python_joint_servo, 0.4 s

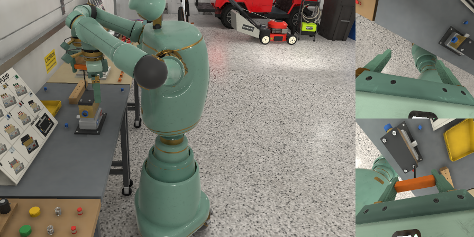R joints 119 20 -90 107 -106 113 -12, 399 -40 1089, -1 -2 -100, 88 -48 0, 79. L joints 140 65 -104 128 -104 121 -155, 350 271 1122, 0 0 -100, 5 -100 0, 110. Torso joints 298. Base. Camera 331 1276 1567, -24 -84 -49, -97 25 4
right.servo_j([2.076, 0.349, -1.571, 1.865, -1.857, 1.973, -0.203])
right.gripper.move(0.079)
left.servo_j([2.447, 1.134, -1.815, 2.238, -1.806, 2.115, -2.712])
left.gripper.move(0.110)
torso.move(0.298)
base.move(0.000, 0.000, 0.000)

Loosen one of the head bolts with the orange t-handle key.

right.servo_j([2.080, 0.351, -1.583, 1.868, -1.848, 1.959, -0.329])
right.gripper.move(0.069)
left.servo_j([2.447, 1.133, -1.815, 2.237, -1.806, 2.115, -2.712])
